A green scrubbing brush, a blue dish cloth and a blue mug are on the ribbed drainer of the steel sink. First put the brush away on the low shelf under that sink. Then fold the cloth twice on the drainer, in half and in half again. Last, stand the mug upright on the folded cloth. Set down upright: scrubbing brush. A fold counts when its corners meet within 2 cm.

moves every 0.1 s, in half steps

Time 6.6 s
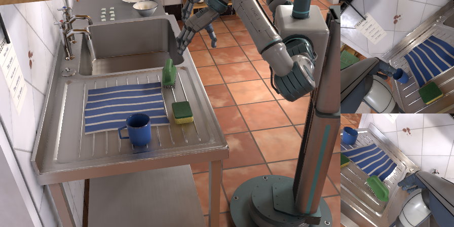C536 R513645609500600500402501479093t515490622i521603619m504605623r487605619l472601598e574617691 L505636528500600500598500521093t515510622i521397619m504395623r487394619l472398598e570642478

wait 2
Ri501500500r500493502l500498501
Ri502500500m501500500r500464501l501481507
Rm502500500r501442485l504457503
Rm502500500r503440464l509440482
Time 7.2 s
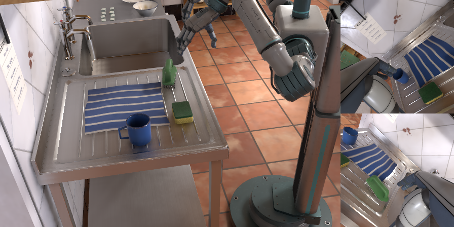C536 R513645609500600500402501479093t515490622i523603619m505605623r487570620l473581605e574617691 L505636528500600500598499521093t515510622i521397619m504395623r487394619l472398598e570642478

Ri501500500r504462462l509452467
Rr503484472
Rr501498490l502495487
Rr500499495l502499498
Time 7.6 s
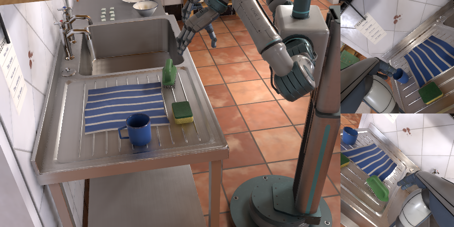C536 R513645609500600500402501479093t515490622i524603619m506605623r491532581l481533574e574617691 L505636528500600500598499521093t515510622i521397619m504395623r487394619l472398598e570642478

R494504498500502500500l501499498
R476518490500510498500r500499497
R448544479502520498500e457502465
R423568467502528498500l501500498e437510447
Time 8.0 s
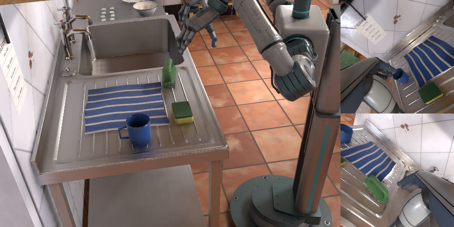C536 R507650607501600501401502487093t515490622i524603619m506605623r491532579l481532572e570617687 L505636528500600500598500521093t515510622i521397619m504395623r487394619l472398598e570642478

R417580459502532500500l501500499e431516437
R431574463504528504500e441516441
R456554475502520506500
R482524488
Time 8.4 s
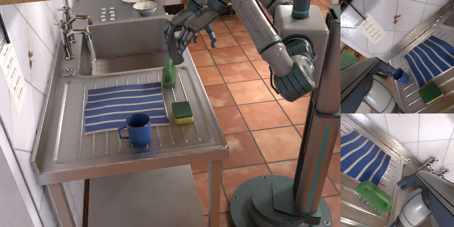C536 R493665599501600503400501507093t515490622i524603619m506605623r491532578l481532571e558620675 L504636528501600500598499521093t515510622i521397619m504395623r487394619l472398598e570642478

R496506498
hold
hold
R494506496t500502500i500498501m500498500
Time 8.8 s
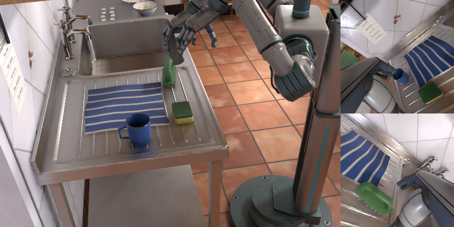C536 R492666599500600502400500508093t515490622i524603619m506605623r491532578l481532571e557621675 L505636528500600500598499521093t515510622i521397619m504395623r487394619l472398598e570642478

R486516494t500512500i500490503m500488500
R474530490t500512500i500490503
R462542487t500511500i500490503m500489500
R458548483t500512500i500489502m500488500
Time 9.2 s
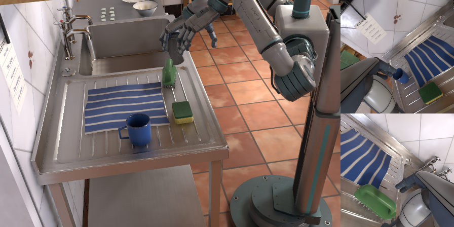C536 R487671597500600502400500507076t515502622i524593622m506593623r491532578l481532571e554623672 L505636528500600500598500521093t515510622i521397619m504395623r487394619l472398598e570642478

R462554485502500500500t500511500i500488501m500488500
R474552488t500509500i500489500m500488500
R484546494t500506500i500492500m500488500
R494538498t500505500i500492500m500488500
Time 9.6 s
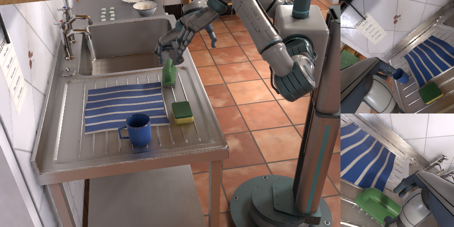C536 R480682594500600503400500507050t515514622i524579623m506578623r491532578l481532571e549628667 L505636528500600500598499521093t515510622i521397619m504395623r487394619l472398598e570642478

R500532500t500505500i500489500m500487500
R500524500t500507500i500486500m500489500
R500514500t500508500i500492500m500494500
Rt500508500i500494500m500502500
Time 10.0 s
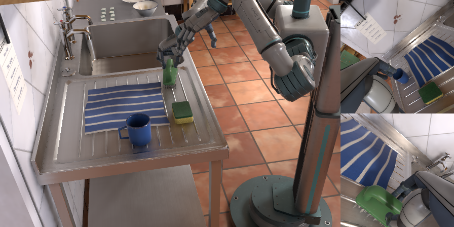C536 R480688594500600503400500508029t515521622i524565623m506565623r491532578l481532571e548630668 L504636528500600500598499521093t515510622i521397619m504395623r487394619l472398598e570642478

R502502500t500511500
Rt500503499i499495499m500495499r500499499l501500499
Rt501508497i499492498m500489497r500499496l501500497
Rt501513494i498488497m500487496l502499496
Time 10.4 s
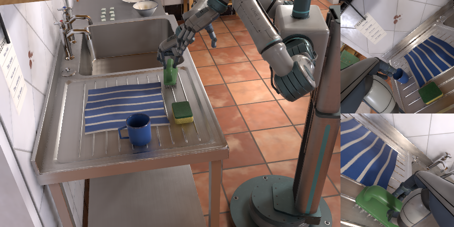C536 R480688594500600503400500507022t515525622i524562623m506563623r491531577l482532570e548630668 L505636528500600500598499521093t515510622i521397619m504395623r487394619l472398598e570642478

Rt502517494r500499496l502499496
Rt502519494r500499496l502500496
Rr500499496l502500496
Rr500499496l501499496
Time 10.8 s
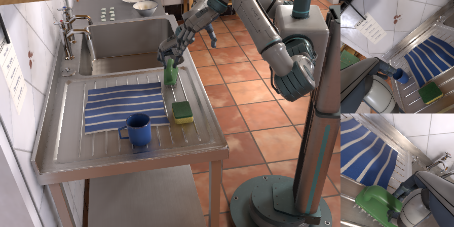C536 R480688594500600503400500508021t515526622i523561622m507562622r492530573l483531564e548630668 L505636528500600500598499521093t515510622i521397619m504395623r487394619l472398598e570642478

Rr500499496l501499496
hold
Rr500499496l501500497
hold
Rm499492497r500500496l500500498
hold
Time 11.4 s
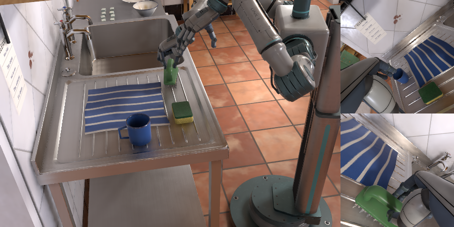C536 R480688594500600503400500508021t515526622i523561622m506562623r492529567l483530558e548630668 L505636528500600500598499521093t515510622i521397619m504395623r487394619l472398598e570642478

Rr500500496l500501499
hold
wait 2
R500490500
R500480500
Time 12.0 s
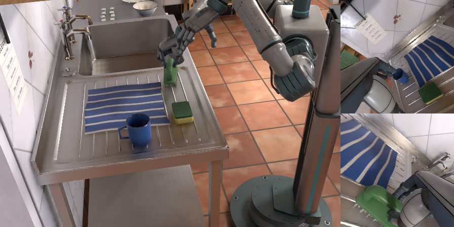C536 R480687594500600503400500508021t515526622i523561623m506562623r492528565l483531556e548630668 L504636528500600500598499521093t515510622i521397619m504395623r487394619l472398598e570642478

R500464500
R504450500
R520448500500496498500e512484508
R536454499500492498500
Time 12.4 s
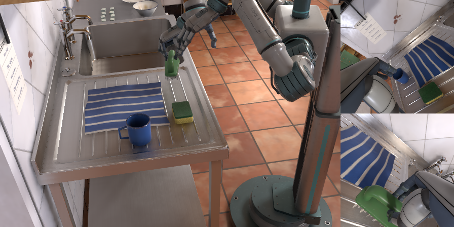C536 R483677594501600503400501506021t515526622i523561623m506562623r492528565l483531556e550627668 L505636528500600500598499521093t515510622i521397619m504395623r487394619l472398598e570642478

R560474501500486496500
R582492501500480494500
R596506502500478494500
R602512502500476494500
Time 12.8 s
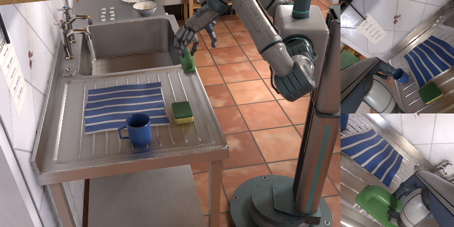C536 R501676595503600503400504491021t515526622i523561623m506562623r492528565l483531556e555625677 L505636528500600500598499521093t515510622i521397619m504395623r487394619l472398598e570642478

R604516500502476494500
R604518500502476494500
R596528498502474492500e515516536
R584540499502472492500
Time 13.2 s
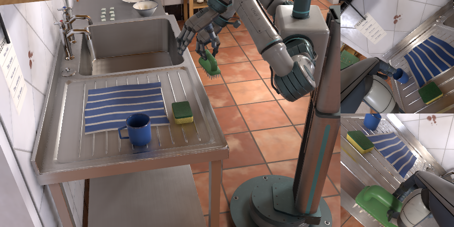C536 R523681595507600506404508472021t515526622i523561623m506562623r492528565l483531556e560626685 L505636528500600501598499521093t515510622i521397619m504395623r487394619l472398598e570642478

R566560499502470492500
R548576497500468494500
R538594495500466494500
R530600496502466494500t501517495i499491498
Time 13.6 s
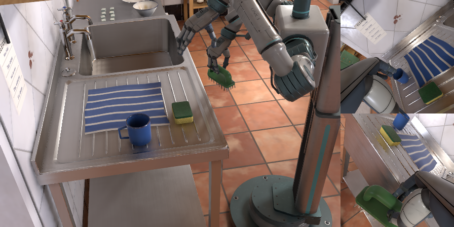C536 R533699595509599508414512450021t515526622i523561623m506562623r492528565l483531556e559634690 L505636528500600500598499521093t515510622i521397619m504395623r487394619l472398598e570642478

R528604496502466494500e480554508
R526600496502466496500e480556504
R526594496502470496500
R522576496500474498500
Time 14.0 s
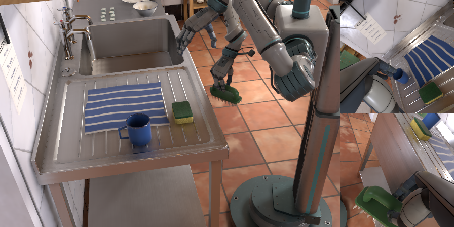C536 R539720594510599512429516432021t515525622i524561623m506562623r492528565l483531556e555645690 L504636528500600500598499521093t515510622i521397619m504395623r487394619l472398598e570642478

R516556498500482498500t502516495i499492498
R510534498500488498500
R504514500
R502504500
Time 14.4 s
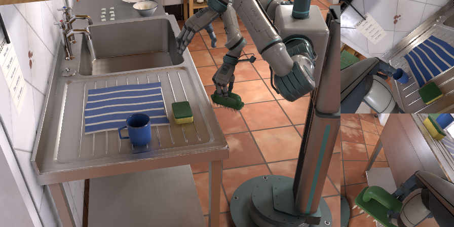C536 R541726594510599513435516426021t515525622i524561622m506561623r492528565l483531556e553649690 L504636528500600500598499521093t515510622i521397619m504395623r487394619l472398598e570642478

Rt502515495i499493498
Rt502515496m500493498
Rt502516495
R500504500t502518495m500492497e500508500 L500506500e500506500
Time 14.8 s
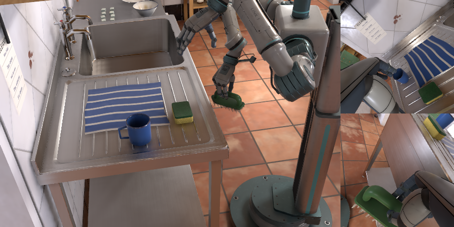C536 R541726593510599513435516426021t515525622i524561622m506562623r492528565l483531556e553649690 L505636528500600500598499521093t515510622i521397619m504395623r487394619l472398598e570642478

R500516500i498492498m499491496e500518500 L500516500e500516500
R500528500e500530500 L500528500e500530500
R498538500e500538500 L500540500e500538500
R498546500i499491498e498544498 L500550500e502546498
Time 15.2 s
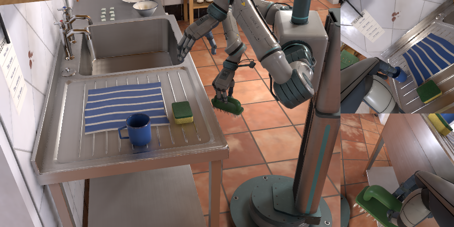C536 R541734594510599513434516426021t515526622i523561623m506561623r492528565l483531556e553655690 L505644528500600500598499521093t515510622i521397619m504395623r487394619l472398598e570648477

R500548500e498544498 L500548500e502546498
R502546500e498544498 L500546500e500544500
R502540500t501517495m500492497e500540500 L500540500e500540500
R500538500t501515495i499493498m500493497e500538500 L500538500e500538500
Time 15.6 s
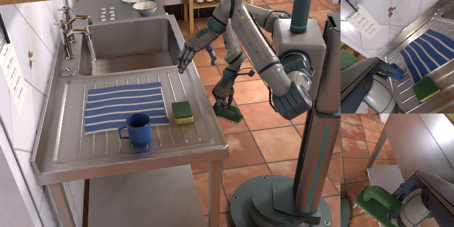C536 R541744593510599513435516426021t515525622i524561622m506561623r492528565l483531556e553665690 L505654528500600500598499521093t515510622i521397619m504395623r487394619l472398598e571658477

R500536500e500536500 L500536500e500536500
R500534500t501514496e500534500 L500536500e500536500
R500534500i499494499e500534500 L500534500e500536500
R500534500e500536500 L500534500e500536500
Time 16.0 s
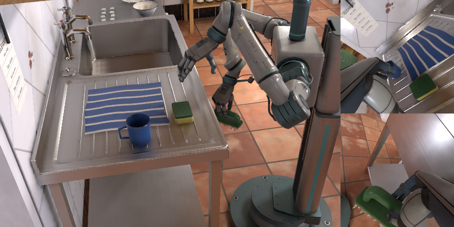C536 R541752594510599513434516426021t515525622i524560622m506561623r492528565l483531556e553672690 L505662528500600500598500521093t515510622i521397619m504395623r487394619l472398598e570666477

R500534500e500536500 L500534500e500534500
R500534500e500534500 L500534500e500534500
R500532500e500534500 L500534500e500534500
R500534500e500534500 L500534500e500534500
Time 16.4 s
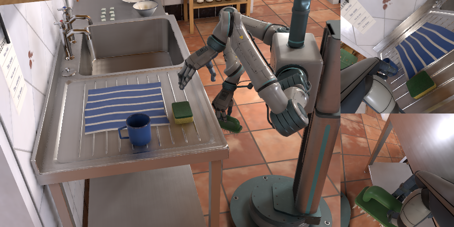C536 R541759593510599513434516426021t515525622i524560622m506561623r492528565l483531556e553680690 L504669528500600500598499521093t515510622i521397619m504395623r487394619l472398598e570673477

R500536500e500534500 L500536500e500536500
R500534500e500536500 L500536500e500536500
R500532500e500534500 L500534500e500534500
R500532500e500532500 L502532500e500534500
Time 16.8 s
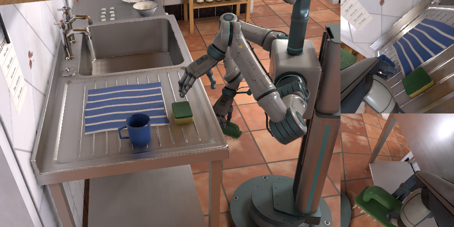C536 R541767594510599513434516426021t515525622i524560622m506561623r492528565l483531556e553688690 L505677528500600500598499521093t515510622i521397619m504395623r487394619l472398598e570681477

R500530500e500532500 L500530500e500532502
R500528500e502532500 L500528500e498532502
R500518500e502524502 L500518500e498522504
hold
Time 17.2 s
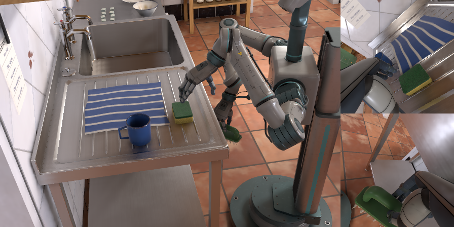C536 R541772594510599513434516426021t515525622i524560622m506561623r492528565l483531556e553694690 L504682528500600500598499521093t515510622i521397619m504395623r487394619l472398598e570687478

hold
hold
hold
R500500500
R500502502
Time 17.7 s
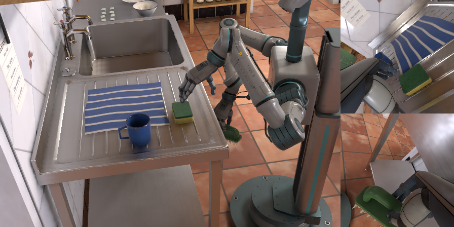C536 R541772594510599513434516426021t515525622i524560622m506561623r492528565l483531556e553694690 L505682528500600500598499521093t515510622i521397619m504395623r487394619l472398598e570687478

R496510508498498502500
R490524518496494504500
R485544530490492508500
R477560542486492510500
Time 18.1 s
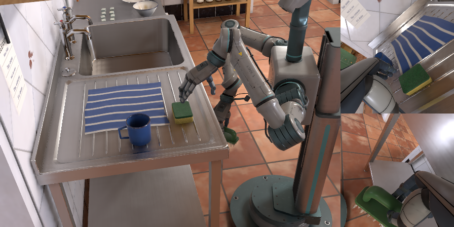C536 R538779598505600508437509423021t515525622i524560622m506561623r492528565l483531556e556698695 L505682528500600500598499521093t515510622i521397619m504395623r487394619l472398598e570687478

R471572552486492512500e551556553
R465578559486494512500e555560551
R459578559488504508500
R449574559494516506500
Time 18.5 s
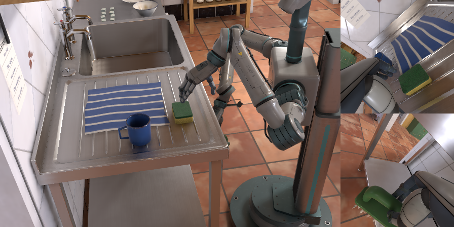C536 R529795610498600499437498422021t515525622i524560622m506561623r492528565l483531556e567710705 L505682528501600501598499521093t515510622i521397619m504395623r487394619l472398598e570688478

R441570559498528504500
R437566557500534502500
R437564555502536500500e506544496
R437562555502538500500e504546492
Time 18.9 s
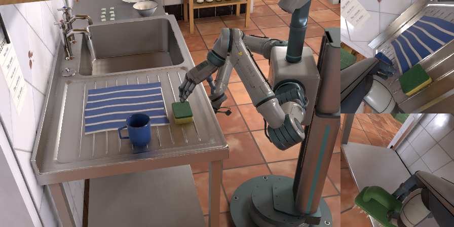C536 R515810622497600500420498440021t515525622i524560622m506561623r492528565l483531556e570719706 L504681528500600500598500521093t515510622i521397619m504395623r487394619l472398598e570687478

R435564555502538500500e498542488
R433564555502538500500e492538484
R433562555500538500500e488540478
R433562555500538500500e488544474
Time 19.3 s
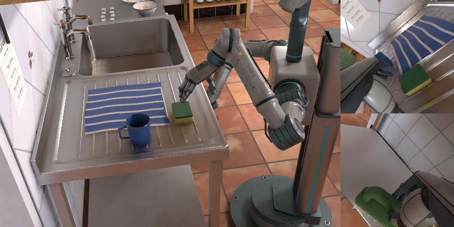C536 R501824634498600501406499465021t515525622i524560622m506561623r492528565l483531556e568727702 L505682528500600500598499521093t515510622i521397619m504395623r487394619l472398598e570687478

R433562553502538500500
R435562553502538500500
R433562553502538500500t502514496
R433562553502538500500
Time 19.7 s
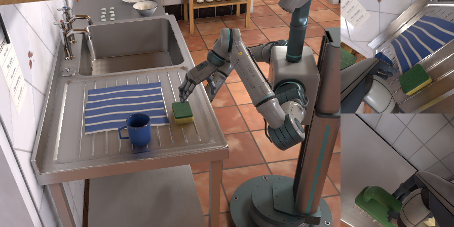C536 R486838646500600502400500492021t515525622i524560622m506561623r492528565l483531556e564736694 L505682528500600500598499521093t515510622i521397619m504395623r487394619l472398598e570687478

R435560551500538500500
R437560549500536500500t502515496e479550436
R447560541502530500500
R462556529502522502500
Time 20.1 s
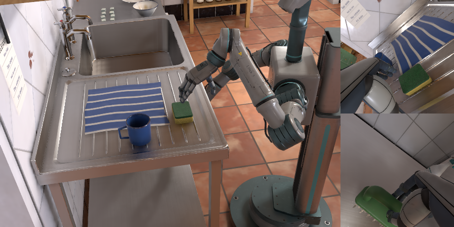C536 R474852656501600503401501516021t515525622i524560622m506561623r492528565l483531556e559746681 L504682528501600500598499521093t515510622i521397619m504395623r487394619l472398598e570687478

R476544516500514502500
R488536506
R494526500
R496514498
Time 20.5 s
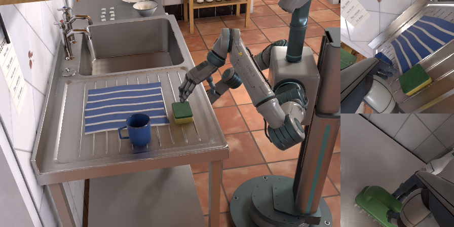C536 R472859658501600502402501520021t515525622i524560622m506561623r492528565l483531556e558752670 L504682528500600500598499521093t515510622i521397619m504395623r487394619l472398598e570687478

R498504498
hold
hold
hold
R500502500
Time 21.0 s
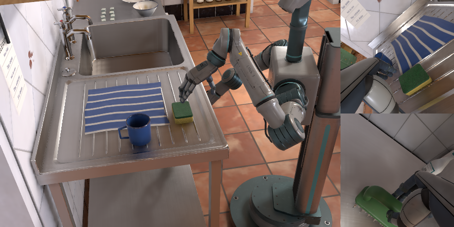C536 R472859658501600503402500520021t515525622i524560622m506561623r492528565l483531556e558753668 L505682528500600500598499521093t515510622i521397619m504395623r487394619l472398598e570687478

R500506500
R500510500
R500510500
R500510500
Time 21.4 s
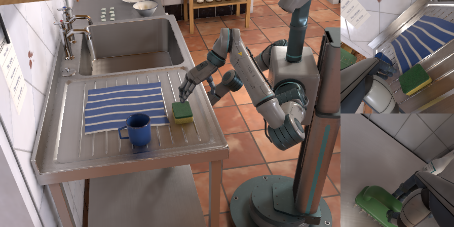C536 R472861658501600503402500520021t515525622i524560622m506561623r492528565l483531556e558754666 L505682528500600500598499521093t515510622i521397619m504395623r487394619l472398598e570687478

R500510500
R500498500
R500494500
Rt501515496i499492498m500493498
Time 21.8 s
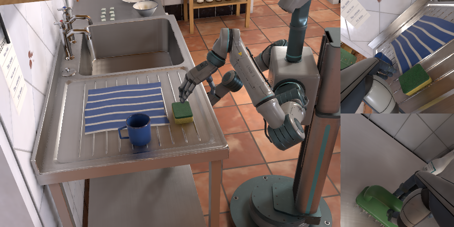C536 R472861658501600503402500520018t516527622i524560622m506559622r492528565l483531556e558754665 L504682528500600500598499521093t515510622i521397619m504395623r487394619l472398598e570687478

hold
hold
hold
R500500498t501510497i499496499m500496498
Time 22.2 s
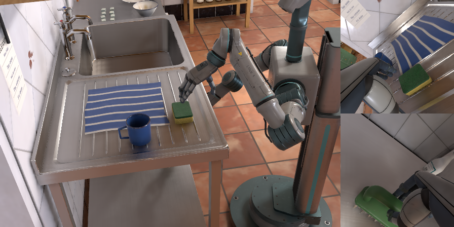C536 R472862658501600503402500520018t515526622i524559622m506559623r492528565l483531556e558754665 L505682528500600500598499521093t515510622i521397619m504395623r487394619l472398598e570687478

R500502498t500502500i500499500m500499500r500500499
Rt500498500i500502500m500502500r500499500
Rt500497500i500504501m500504500r499500500
Rt500494500i500508501m500509500r500500501l500500502
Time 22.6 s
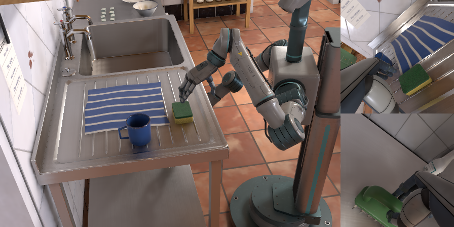C536 R472862658501600503402500520023t515524622i524561623m506561623r492528565l483531556e558754664 L505682528500600500598499521093t515510622i521397619m504395623r487394619l472398598e570687478

R500498502t500487499i500519500m500518499r500501505l500500506
R500492502t500491500i500516500m500514500r500501505l500500509
R500482500t500498500l500501510
R500466498t500503500i499501499r499502505l499501505
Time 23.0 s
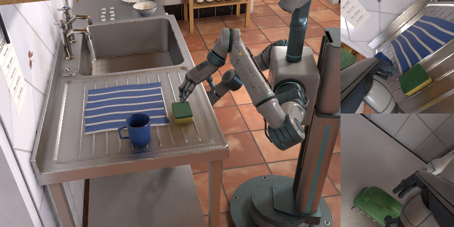C536 R472860658501600503402500520049t515514622i524579623m507577623r492529571l483531564e558753668 L505682528500600500598499521093t515510622i521397619m504395623r487394619l472398598e570687478

R504452496500498500500r499502505l499501504
R518442486500490500500t500502500r500501503l500501502
R532436475498482500500r500501503l501501502
R547432463498474500500l501501502e525454580
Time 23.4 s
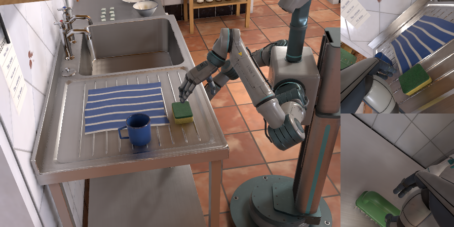C536 R475848655500600503401500513045t515517622i524578623m507578623r491531576l482532568e558744682 L505682528500600500598499521093t515510622i521397619m504395623r487394619l472398598e570687478

R561432453498468500500
R569432445498464502500r500500501
R571434445498462500500l500500501
R571434443498460500500
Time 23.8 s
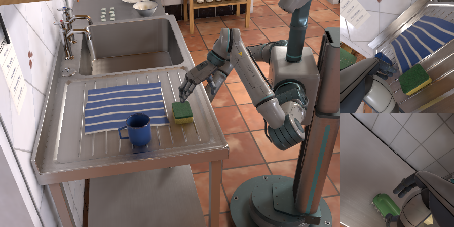C536 R490833644498600502401498488045t515518622i524578623m507578623r491532578l482533569e565734697 L505682528500600500598499521093t515510622i521397619m504395623r487394619l472398598e570688478

R571434443498460500500l500500501e527458540
R573434443496460500500e527464534
R573434443496460498500l500500501e522460530
R571434445498462498500
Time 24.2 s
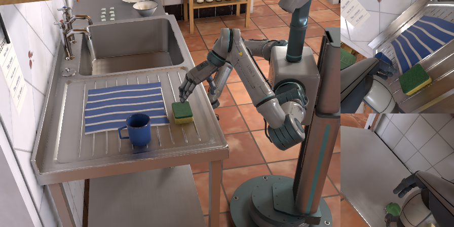C536 R505819632497600499408497460045t515518622i524578623m507578623r491531578l482533570e570725704 L505682528500600500598499521093t515510622i521397619m504395623r487394619l472398598e570687478

R571434443498462498500
R569434445498462500500
R569434445498460500500
R567432445498462498500e500456506
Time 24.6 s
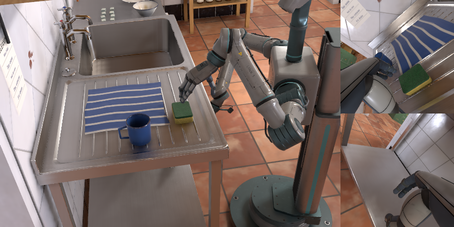C536 R521804620497600497424496435045t515518622i524578623m507578623r491531578l482532570e572715708 L505682528500600500598499521093t515510622i521397619m504395623r487394619l472398598e570687478

R563432445498466496500e492456498
R553426445502470494500e480446490 Le500500500
R543416445506476490500e468436479
R531410447510484488500e459426467
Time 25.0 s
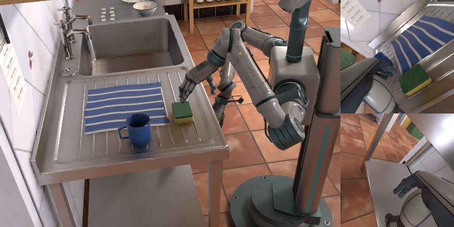C536 R534787609501600499439500421045t515518622i524578623m507578623r491531578l482532570e569704706 L505682528500600500598500521093t515510622i521397619m504395623r487394619l472398598e570687478

R523406450512490486500e459422459
R519412454512492486500e465428457
R515424462510494488500e475442462
R510446474508496492500e484462472
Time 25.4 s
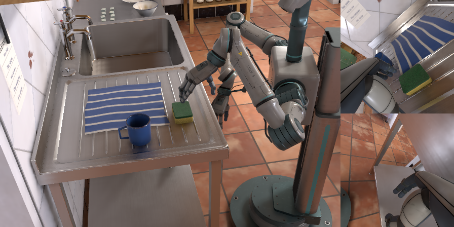C536 R539769600510599508445512417045t515518622i524578623m507578623r491531578l482532570e562689698 L505682528500600500598499521093t515510622i521397619m504395623r487394619l472398598e570687478

R506466484504498494500
R502484490
hold
R500500500
